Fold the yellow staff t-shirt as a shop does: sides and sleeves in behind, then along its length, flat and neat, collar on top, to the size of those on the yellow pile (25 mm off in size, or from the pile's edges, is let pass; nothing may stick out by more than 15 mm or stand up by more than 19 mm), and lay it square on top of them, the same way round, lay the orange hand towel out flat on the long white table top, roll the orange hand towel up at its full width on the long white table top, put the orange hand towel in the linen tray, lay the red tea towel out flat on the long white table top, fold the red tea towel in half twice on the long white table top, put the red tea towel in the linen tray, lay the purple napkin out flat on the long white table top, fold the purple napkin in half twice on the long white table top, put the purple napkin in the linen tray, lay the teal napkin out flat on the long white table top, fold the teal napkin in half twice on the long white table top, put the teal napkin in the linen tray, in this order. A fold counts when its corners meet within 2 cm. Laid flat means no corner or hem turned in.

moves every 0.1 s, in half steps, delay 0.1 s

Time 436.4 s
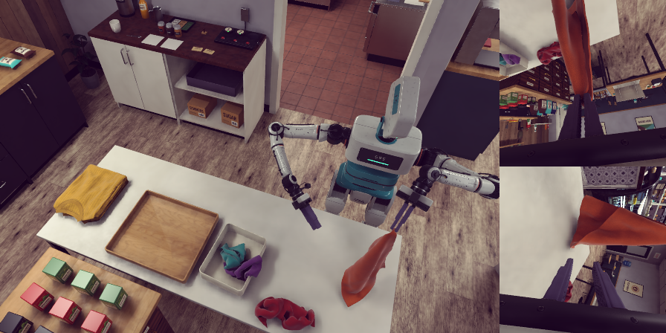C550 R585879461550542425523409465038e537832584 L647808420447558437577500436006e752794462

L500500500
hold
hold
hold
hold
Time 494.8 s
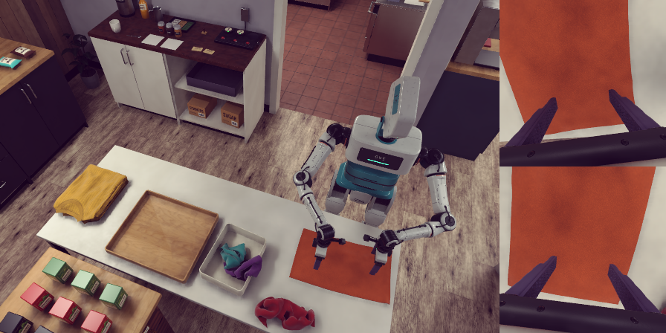C550 R588918440500600499471499404102e568848513 L657916434500600500529500596102e728855456

R500522500 L500522500
R500542500 L500542500
R502550500 L500552502
R500546500 L500548500
R500532500 L500534500
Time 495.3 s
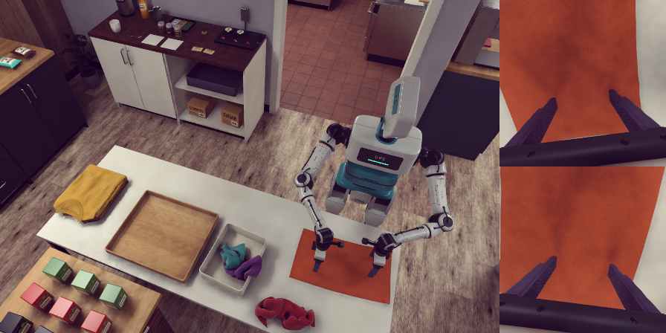C550 R588928440500600500471500404102e571853513 L657927434500600500529500596102e727859458

R500518500 L498518500
R500512500 L500510500
R500510502 L500508498500502500500
R502506512500510500500 L500506488500510498500
R504504524500520498500 L500504476498520494500
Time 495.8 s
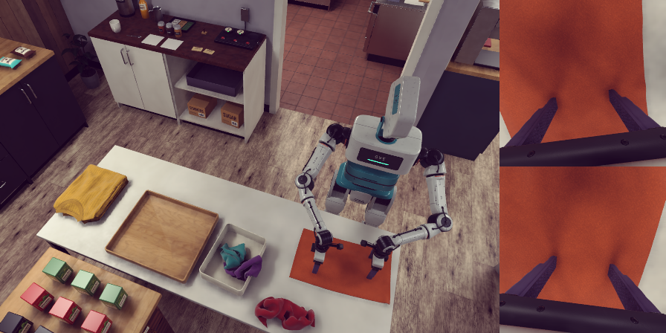C550 R588931441500600499468499405102e571854514 L657929433500600500532500595102e726860458

R507502530500524498500 L498502472498524494500
R509504532500524498500e472506524 L496502472498524494500
R510504530500524498500 L494504472496524494500
R510502530500524498500 L494502472496524492500
R512504530500524498500 L492502472496524492500
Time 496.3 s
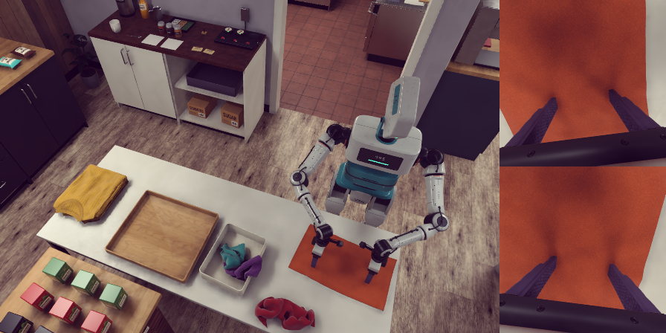C550 R591931449501600498448499415102e564857520 L656929425506600497552500585102e719857457

R512504528500526498500 L490502472496524494500
R514504528500526498500 L490502472494526496500
R516504528500524498500 L490502474494526494500
R518504528500524498500 L488502474494524494500
R516504524500522498500 L486502476496522496500
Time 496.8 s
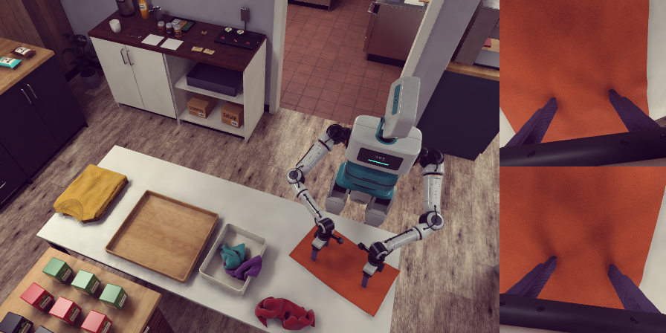C550 R595931456502600496430499429102e561859526 L653929418510599490571500571102e712855457

R510504516500514498500 L492502486496514498500
hold
L500504498
hold
hold
R508504510500510500500 L494502490498510498500
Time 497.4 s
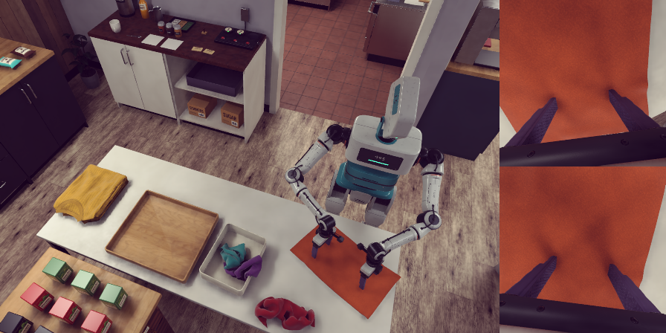C550 R596931458503600496426499433102e560860527 L652929417510599488575501566102e711854457

R516504520498520500500 L488502480496520496500
R520504524498524498500 L482502478494524496500
R522504522500524498500 L480502478494524496500
R522504520500524498500 L482502480494524496500
R524504522500524500500 L480502482494524496500
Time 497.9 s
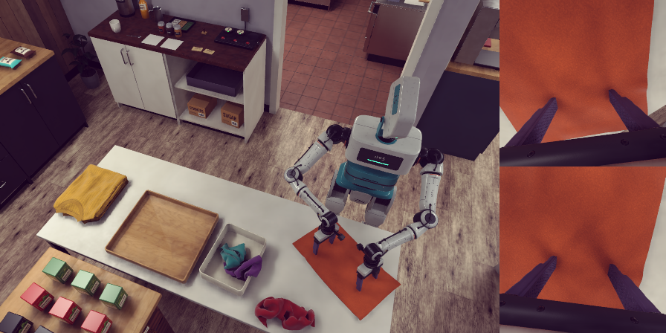C550 R601931463503600494415499448102e559863530 L648929412511598482586500551102e705852458

R524504522498524500500 L478502484492524496500
R526506518498524498500 L478502484492524498500
R526506518500524498500 L478502484494524498500
R528504516500524500500 L476502484494524498500
R528504516498524500500 L476502486492524498500
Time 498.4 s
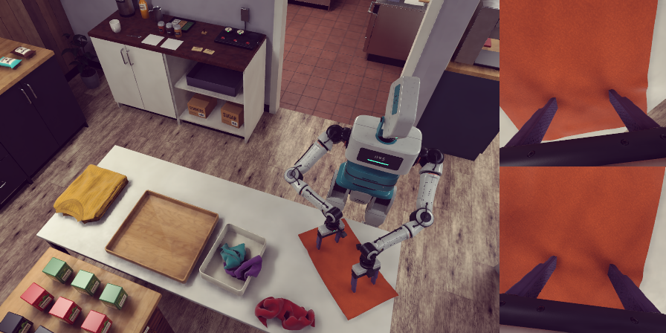C550 R608931467502600492405499468102e561866532 L642929407508596474595500531102e700851459

R530504513498524498500 L476502488492524498500
R530504511498524498500 L474502490494524500500
R528504512500524500500 L472502490494524500500e492494502
R530504511500524500500 L474502492492524500500e494494500
R530504507498524500500 L474504494492524500500
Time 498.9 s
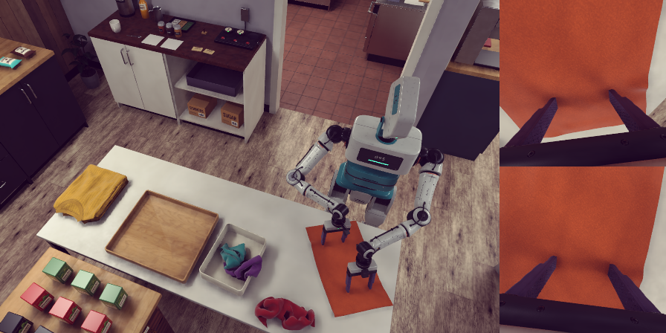C550 R616931470500599489400499490102e564870531 L636928404503594467600500509102e698850460

R530504507498524500500 L474504494494524500500
R532504507498524500500 L472502496494524500500
R530504505498524500500 L472502496492524502500
R530504503498524500500 L472504498492524502500
R532504501500524500500 L474504500494524502500
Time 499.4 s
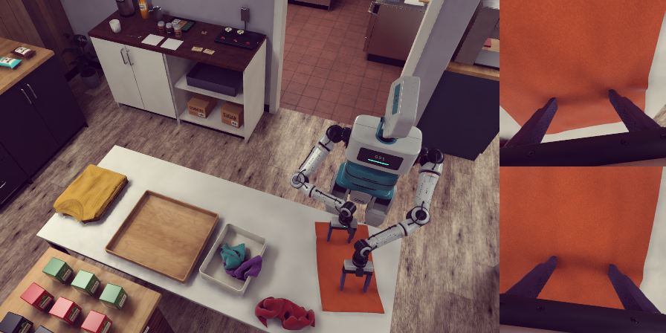C550 R624931472498599487401499513102e570874530 L629928403494592460599500486102e698851460

R532504499500524500500 L474504502494524502500
R530504497498524500500e526510486 L474504502494524502500
R528504500498522500500 L474504504494522502500
R518504500500514500500 L484504502496514502500
R506502500 L494500500
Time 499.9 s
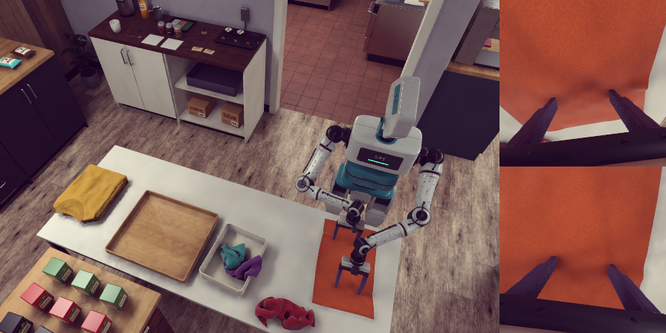C550 R632931471495599487406500533102e577877526 L622928404484589457594500466102e699852460

R500486500 L500486500
R500468500 L500466500
R500456498 L500454500
R500456500e492476482 L500458500
R500474502e492480486 L500474500
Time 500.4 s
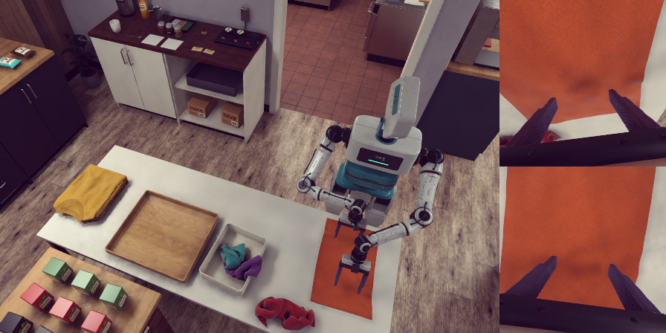C550 R632924471495599487406500534102e576874523 L621921404483589457594500465102e701848458

R498492500
L500500500
hold
R498500502500498500495 L504500502502500500495
R492496510500486500500 L520496516504500500500
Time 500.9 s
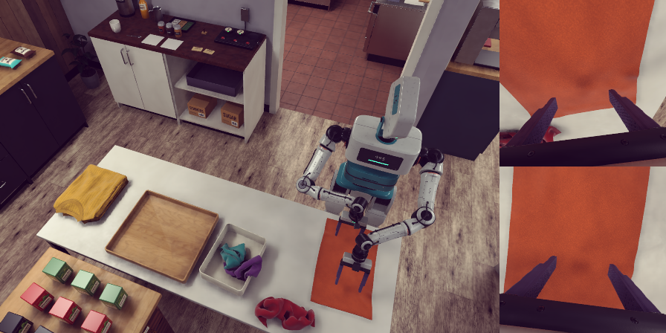C550 R632921472495599487406499534102e576873523 L622919404484589458594501465102e702847457

R486492518500472502489 L537492531508500500489
R482490522500466502500 L547490539510502500500
R482490524500466500493 L549490541510502500495e560490485
R482490524500466500500 L549492541510502500500
R480492524500464502495 L547490539510502500494
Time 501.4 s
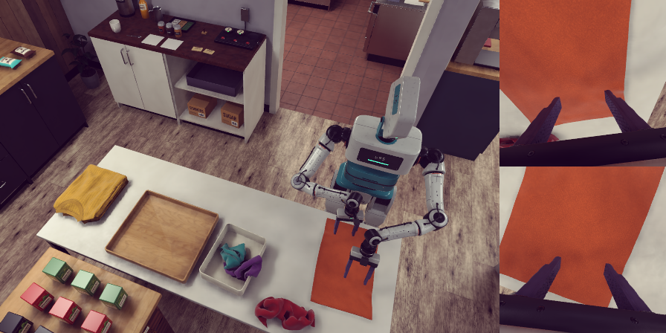C550 R627919478498599485400499504086e567869528 L634916414483592464593504464086e717846453

R480492524500464502500 L547492539510502500500
R480490524500466500494 L547490539512500498495
R482490524502466500500 L547490541512500498500
R480490524500466502495 L547490541510502500494
R480490524500466502500 L549492541510502500500
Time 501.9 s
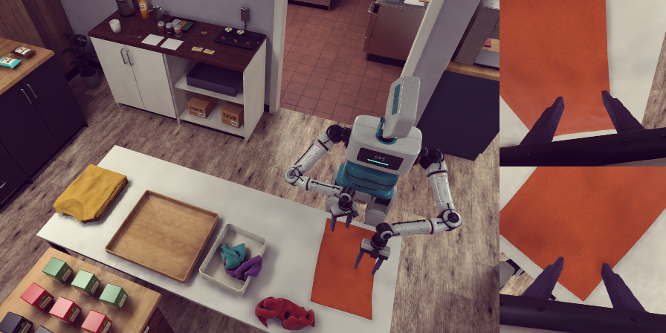C550 R622916484502599485404498471070e559865534 L647913425482595473593507463069e732845453

R482490524502466500494 L549490539510502500495
R482490524502466500500 L549488539510502498500
R482490522500466502500 L545490539510502498500
R488494516496466502500 L533496533510502500500
R494500510496464502500 L522502528508500502497
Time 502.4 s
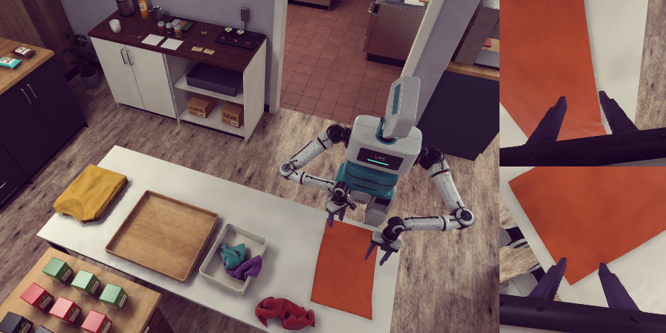C550 R617913491506599486419496441064e552861540 L659911435482597482592510462064e744844454

R498502506496464502500 L516502524506500502507
R500502506494464502497 L514502524506500500500
R500502508494462502500 L512502524506500500500
R498502508494462504506 L512504526506502502500
R500502506494464502500 L514504524506502502500
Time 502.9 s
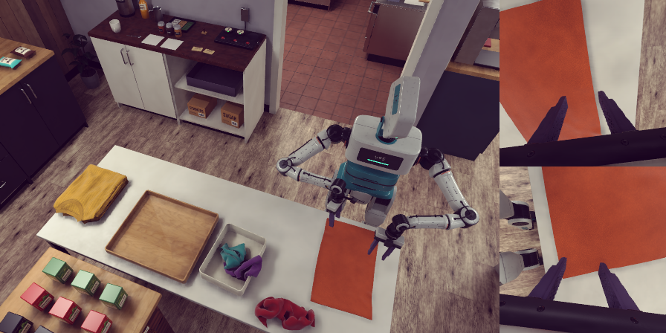C550 R617914493509598483446491417060e549858544 L663911442481597487592513462061e750844456

R500502506494464502500 L514502524506500502497
R498502506494464502500 L514502526504500502500
R498500506494464502497 L514504526504500502495
R500500508494464502500 L514504524506500502506
R500502508494462502500 L512502524506502502500
